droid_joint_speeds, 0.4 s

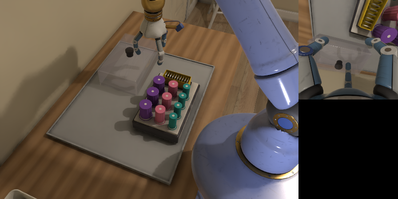R joints 12 43 -18 90 16 49 -120, 526 -216 152, -1 0 -100, 10 99 0, 98, tips 0 -61 147, 48 27 147, -48 27 147. Torso joints 567. Base. Camera 144 424 780, 34 -54 -77, -85 -52 -1

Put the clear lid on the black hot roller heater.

[-0.06, 0.47, -0.06, -0.99, 0.07, 0.53, 0.69, 0.53, 0.000, 0.028, 0.000, -0.031, -0.017, 0.000, 0.030, -0.017, 0.000, 0.000, 0.000, 0.000, 0.000]
